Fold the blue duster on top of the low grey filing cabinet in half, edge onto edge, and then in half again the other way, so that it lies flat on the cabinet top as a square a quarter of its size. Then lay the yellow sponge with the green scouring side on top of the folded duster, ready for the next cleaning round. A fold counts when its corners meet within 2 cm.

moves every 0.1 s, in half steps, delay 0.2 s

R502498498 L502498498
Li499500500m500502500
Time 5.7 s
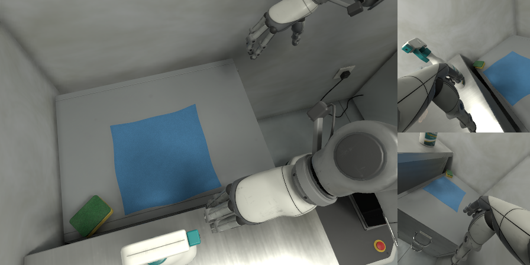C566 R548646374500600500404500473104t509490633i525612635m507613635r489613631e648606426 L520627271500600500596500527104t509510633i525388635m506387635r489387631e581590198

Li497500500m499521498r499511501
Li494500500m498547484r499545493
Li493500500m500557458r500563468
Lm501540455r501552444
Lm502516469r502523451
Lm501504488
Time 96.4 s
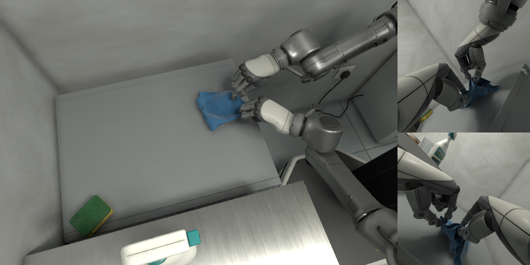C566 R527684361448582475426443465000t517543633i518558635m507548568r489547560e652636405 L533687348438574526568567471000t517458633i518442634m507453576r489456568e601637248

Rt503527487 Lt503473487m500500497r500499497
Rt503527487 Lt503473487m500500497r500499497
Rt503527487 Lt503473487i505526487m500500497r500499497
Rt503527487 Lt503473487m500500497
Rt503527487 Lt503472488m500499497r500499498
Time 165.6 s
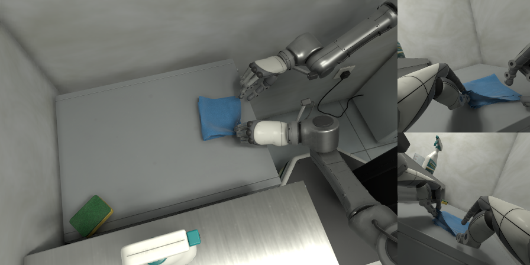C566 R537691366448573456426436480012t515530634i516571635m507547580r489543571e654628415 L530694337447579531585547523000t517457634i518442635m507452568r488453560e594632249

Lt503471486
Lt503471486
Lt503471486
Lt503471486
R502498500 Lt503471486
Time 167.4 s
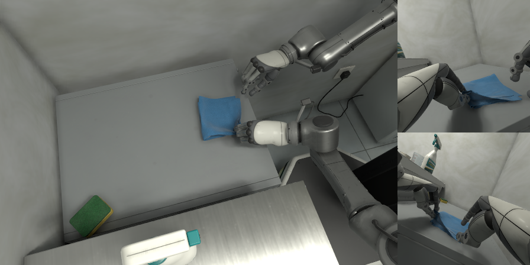C566 R538688368451576457424439479009t516532634i516568635m507547580r489543571e655627416 L530693337447579531585547523000t517457634i518442635m507452568r488453560e595633249

R474504485506502487500t501503500i501495500 L503502504t503471486e515508508
R475508487505500493500t500503500i500495500 L503504504t503471486e515508510
R475512487t501503500i501495500 L503502504t503471486e515508510
R477512487t501503501i501495500 L503502504t503471486e513508508
R481510488t500503501 L504502502t503471486e513508506
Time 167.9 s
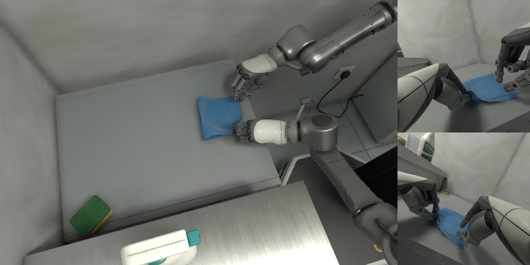C566 R530691364464586463414454476000t516537634i517560636m507547580r489543571e648632413 L530695339448579531585547523000t517457634i518442635m507452568r488453560e599636251

R487504490500500500500t501504500 Lt503471486e510506503
Rt501506500 Lt503471486
Rt500504499i500496499 Lt503471486
Rt501512496i502487495m500500498r500500498 Lt503471486
Rt502515494i503484494m500500496r500500497 Lt503471486
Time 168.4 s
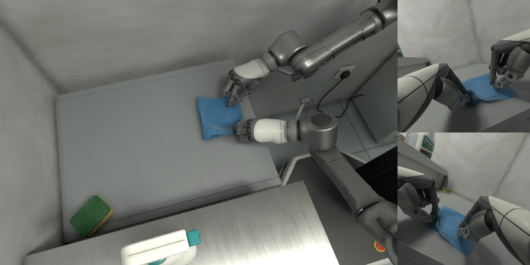C566 R525693361465586463414454476000t517542635i518556636m507547580r489543571e643635411 L530696340448579531585547523000t517457634i518442635m507452568r488453560e602637252

Rt501506498i501494498r500500497 Lt503471486
Rt501503499i500497499m500500496r500500497 Lt503471486
Rm500500497r500500497 Lt503471486
Rm500500497r500501497 Lt503471486
Rm500501498 Lt503471486
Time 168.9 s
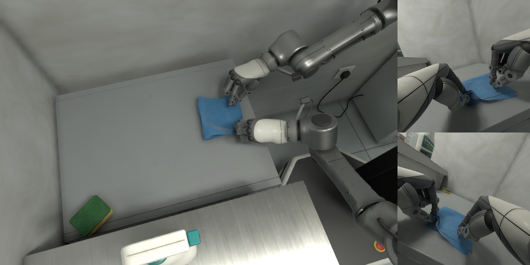C566 R525693361464586463414454476000t517543634i519555636m507547576r489543568e643635411 L530696340447579531585547523000t517457634i518442635m507452568r488453560e602637252

Lt503471486
Lt503471486
Rt501503499m500500501 Lt503471486
Rr500500501 Lt503471486
Lt503471486
Lt503471486
Lt503471486
Lt503471486
Lt503471486
Ri501497499 Lt503471486
Lt503471486
Ri500497499 Lt503471486
Lt503471486
Lt503471486
Lt503471486
Lt503471486
Lt503471486
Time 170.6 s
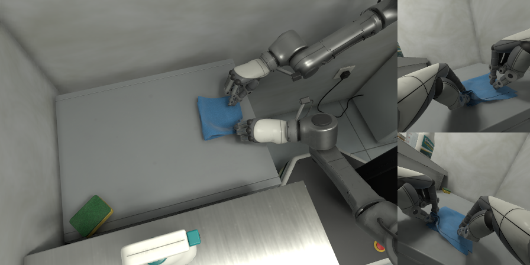C566 R525693361464586463414454476000t517543634i518555636m507548574r489544566e643635411 L530696340447579531585547523000t517457634i518442635m507452568r488453560e602637252

Lt503471486
Lt503471486
Lt503471486
Lt503471486
L502504500t503471486
L502510500t503471486
L502510498t503471486
Rt501503499 L502508498t503471486
Lt503471486
Ri501497499 L500506498t503471486
L500504498t503471486
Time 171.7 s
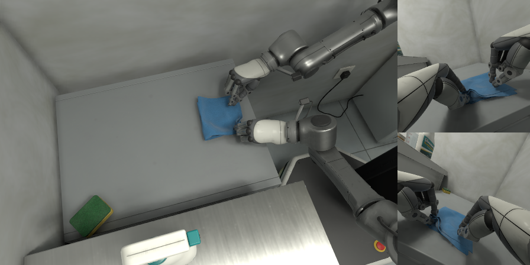C566 R525693361464586463414454476000t517543634i518555636m507548574r489544566e643635411 L530697340447579531585547524000t517456634i518442635m507452568r488453560e603638253

Lt503471486
L500504498t503471486
Lt503471486
Lt503471486
Lt503471486
Lt503471486
L500502498t503471486
R502502500 Lt503471486
R502508500 Lt503471486
R502508498 Lt503471486
R500504498 Lt503471486
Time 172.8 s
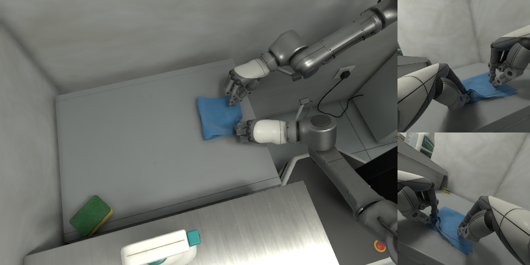C566 R525693361464586463414454476000t517543634i519555636m507548574r489544566e643635411 L530697340447579531585547524000t517456634i518442635m507452568r488453560e603638253

R500502498 Lt503471486
R502502500 Lt503471486
R502502500 Lt503471486
R502502498t500502499 Lt503471486
R502502498 Lt503471486
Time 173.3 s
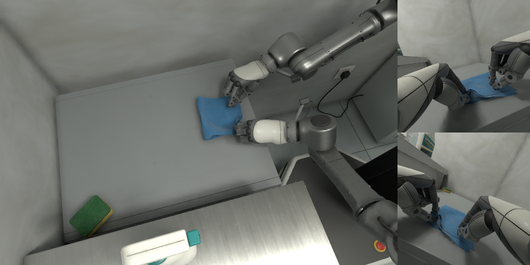C566 R525695361464586463414454476000t517543634i519555636m507548574r489544566e643635410 L530697340447579531585547524000t517456634i518442635m507452568r488453560e603638253

Rt501506497i501492497 Lt503471486
Rt504518493i503481492 Lt503471486
Rt506529487i505471485m500500498r500501498 Lt503471486
Rt506529486i506471484m500500497r500501497 Lt503471486
Ri506471484m500500497 Lt503471486
Rt506529487m500500497r500501497 Lt503471486
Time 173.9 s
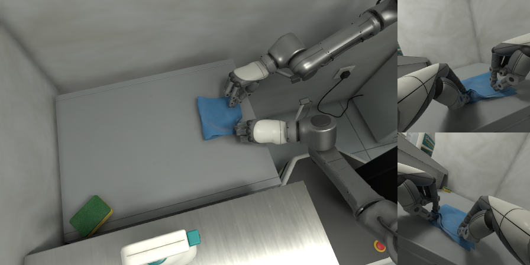C566 R525696361464586463414454476000t517543633i518554635m507548574r489544566e643635410 L530697340447579531585547524000t517456634i518442635m507452568r488453560e603638253

Rm500501497 Lt503471486
Rt503530487i506470484r500501498 Lt503471486
R502500502t503530486 Lt503471486
R502500504t503529486 Lt503471486
R501498506t503530486i506469483 Lt503471486
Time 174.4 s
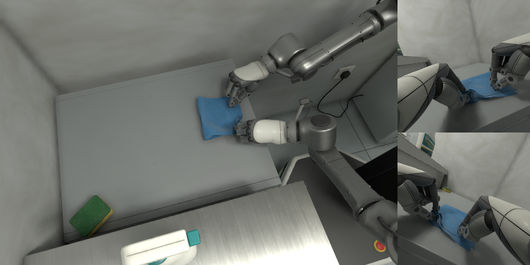C566 R525696361464586463414454476000t518544634i518554635m507548568r489546561e643635410 L530697340447579531585547524000t517456634i518442635m507452568r488453560e603638253

R501498506t503530486 Lt503471486
R501498506t503530486 Lt503471486
R501498506t503530486 Lt503471486
R502498504t503530486 Lt503471486
Rt503530486 Lt503471486
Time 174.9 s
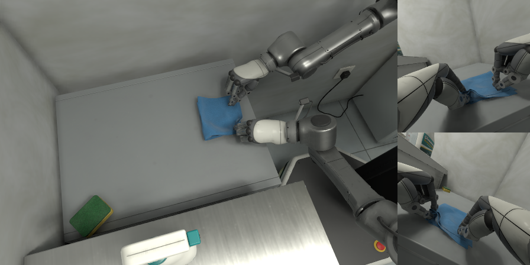C566 R525696363464586463414454476000t518544634i519554635m507549568r489547560e642634412 L530697340447579531585547524000t517456634i518442635m507452568r488453560e603638253

Rt503530485 Lt503471486
Rt503530485 Lt503471486
Rt503530486 Lt503471486
Rt503530486 Lt503471486
Rt503530486 Lt503471486
Rt503530486 Lt503471486
Rt503530485 Lt503471486
Rt503530485 Lt503471486
Rt503530485 Lt503471486
Rt503530486 Lt503471486
Rt503530486 Lt503471486
Rt503530486 Lt503471486
Rt503530486 Lt503471486
Rt503530485 Lt503471486
Rt503530485i506469483 Lt503471486
Rt503530485 Lt503471486
Rt503530486 Lt503471486
Rt503530486 Lt503471486
Rt503530486 Lt503471486
Rt503530485 Lt503471486
Rt503530485 Lt503471486
Rt503530485 Lt503471486
Rt503530486 Lt503471486
Rt503530486 Lt503471486
Rt503530486 Lt503471486
Rt503530485 Lt503471486
Rt503530485 Lt503471486
Rt503530485 Lt503471486
Rt503530486 Lt503471486
Rt503530486 Lt503471486
Rt503530486 Lt503471486
Rt503530485 Lt503471486
Rt503530485 Lt503471486
Rt503530485 Lt503471486
Rt503530486 Lt503471486
Rt503530486 Lt503471486
Rt503530486 Lt503471486
Rt503530485 Lt503471486
Rt503530485 Lt503471486
Rt503530485 Lt503471486
Rt503530486 Lt503471486
Rt503530486 Lt503471486
Rt503530486 Lt503471486
Rt503530485 Lt503471486
Rt503530485 Lt503471486
Rt503530485 Lt503471486
Rt503530486 Lt503471486
Rt503530486 Lt503471486
Rt503530486 Lt503471486
Rt503530485 Lt503471486
Rt503530485 Lt503471486
Rt503530485 Lt503471486
Rt503530486 Lt503471486
Rt503530486 Lt503471486
R502502500t503530486 Lt503471486
Rt503530485 Lt503471486
R502500502t503530485 Lt503471486
R502500504t503530485 Lt503471486
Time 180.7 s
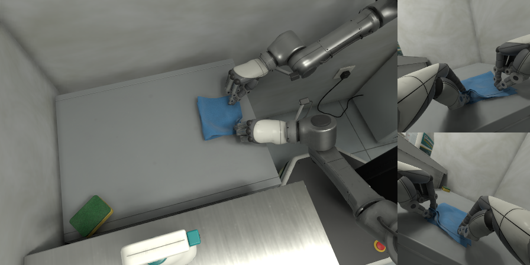C566 R525696364464586463414454476000t518544634i518554635m507549568r489547560e642634412 L530697340447579531585547524000t517456634i518442635m507452568r488453560e603638253

R502500504t503530486 Lt503471486
R502498504t503530486 Lt503471486
R502498504t503530486 Lt503471486
R502498504t503530486 Lt503471486
Rt503530485 Lt503471486
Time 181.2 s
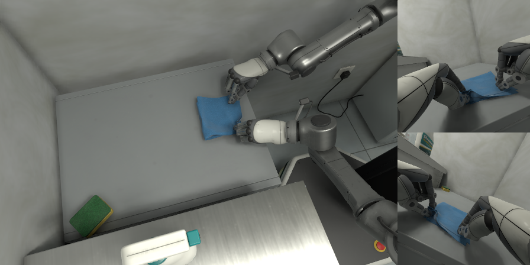C566 R525696365464586463414454476000t518544634i518554635m507549568r489547560e642633413 L530697340447579531585547524000t517456634i518442635m507452568r488453560e603638253

Rt503530485 Lt503471486
Rt503530485 Lt503471486
Rt503530486 Lt503471486
Rt503530486 Lt503471486
Rt503530486 Lt503471486
Rt503530485 Lt503471486
Rt503530485 Lt503471486
Rt503530485 Lt503471486
Rt503530486 Lt503471486
Rt503530486 Lt503471486
Rt503530486 Lt503471486
Rt503530485 Lt503471486
Rt503530485 Lt503471486
Rt503530485 Lt503471486
Rt503530486 Lt503471486
Rt503530486 Lt503471486
Rt503530486 Lt503471486
Rt503530485 Lt503471486
Rt503530485 Lt503471486
Rt503530485 Lt503471486
Rt503530486 Lt503471486
Rt503530486 Lt503471486
Rt503530486 Lt503471486
Rt503530485 Lt503471486
Rt503530485 Lt503471486
Rt503530485 Lt503471486
Rt503530486 Lt503471486
Rt503530486 Lt503471486
Rt503530486 Lt503471486
Rt503530485 Lt503471486
Rt503530485 Lt503471486
Rt503530485 Lt503471486
Rt503530486 Lt503471486
Rt503530486 Lt503471486
Rt503530486 Lt503471486
Rt503530485 Lt503471486
Rt503530485 Lt503471486
Rt503530485 Lt503471486
R504498498t503530486 Lt503471486
R506498499t503530486 Lt503471486
R508498501t503530486 Lt503471486
R506490501t503530485 Lt503471486
